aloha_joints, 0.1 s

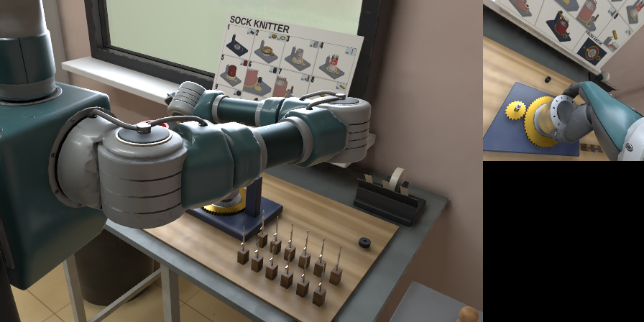R joints 86 29 -97 114 -131 96 -69, 516 -25 118, 0 2 -100, 91 -42 -1, 68, tips 15 5 125, 24 88 125, 6 89 125, -10 43 56, -22 42 50. Torso joints 706. Base. Camera -275 -455 636, 79 38 -48, 45 -89 4
[1.504, 0.503, -1.692, 1.987, -2.294, 1.674, -1.208, 0.71, 0.015, 0.005, 0.125, 0.024, 0.088, 0.125, 0.006, 0.089, 0.125, -0.010, 0.043, 0.056, -0.022, 0.042, 0.050, 0.706, 0.000, 0.000, 0.000]

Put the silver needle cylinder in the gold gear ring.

[1.497, 0.502, -1.699, 1.986, -2.303, 1.669, -1.205, 0.55, 0.017, 0.040, 0.119, 0.022, 0.069, 0.124, 0.006, 0.071, 0.122, -0.010, 0.044, 0.056, -0.021, 0.042, 0.050, 0.707, 0.000, 0.000, 0.000]
